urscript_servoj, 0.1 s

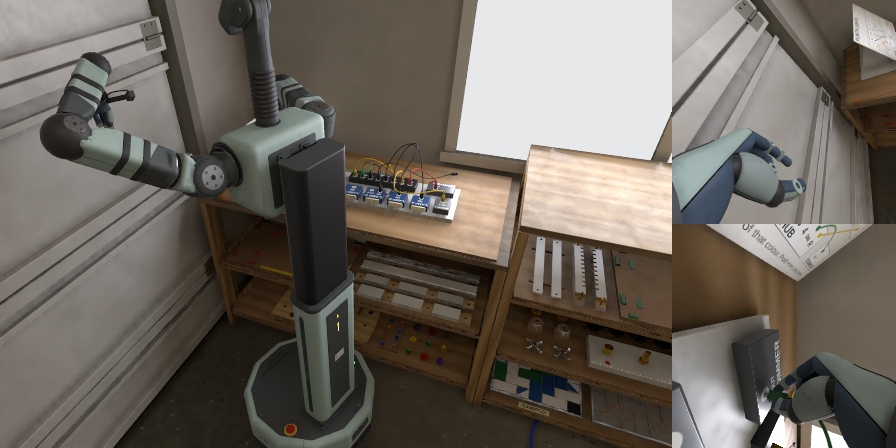R joints 101 23 -10 92 43 3 26, 327 -554 78, -54 -24 -80, 43 -90 -2, 0, tips 5 33 104, 13 50 106, 6 38 53, -8 36 46. L joints 163 56 56 114 70 -25 -49, 435 245 501, 0 0 -100, -93 36 0, 11, tips 13 -23 105, 13 -56 105, 5 -36 62, -8 -34 55. Torso joints 839. Base. Camera -792 718 996, 53 -61 -58, -77 -64 -3
servoj([1.7543, 0.4044, -0.1691, 1.6068, 0.7465, 0.0499, 0.4518]) # right
rq_move(255) # right
set_thumb([0.005, 0.033, 0.104]) # right
set_index([0.013, 0.050, 0.106]) # right
set_middle([0.006, 0.038, 0.053]) # right
set_ring([-0.008, 0.036, 0.046]) # right
servoj([2.8531, 0.9752, 0.9828, 1.9899, 1.2136, -0.4421, -0.8628]) # left
rq_move(221) # left
set_thumb([0.013, -0.023, 0.105]) # left
set_index([0.013, -0.056, 0.105]) # left
set_middle([0.005, -0.036, 0.062]) # left
set_ring([-0.008, -0.034, 0.055]) # left
set_torso([0.839])
set_base([0.000, 0.000, 0.0000])

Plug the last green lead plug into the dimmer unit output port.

servoj([1.7549, 0.4083, -0.1706, 1.6074, 0.7408, 0.0445, 0.4448]) # right
set_thumb([0.013, 0.044, 0.101]) # right
set_index([0.015, 0.035, 0.102]) # right
servoj([2.8523, 0.9737, 0.9828, 1.9886, 1.2132, -0.4424, -0.8629]) # left
set_thumb([0.014, -0.022, 0.104]) # left
set_base([0.000, 0.000, 0.0002])
